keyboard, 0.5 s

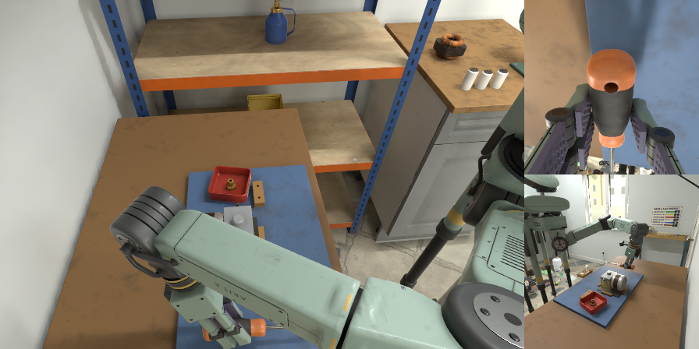R -46 559 193, 35 92 -16, -6 19 98, 31. Camera 632, 0 73 69, 100 0 0

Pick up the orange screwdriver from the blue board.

> a2 r12 s3 k1 q3 j1 x11
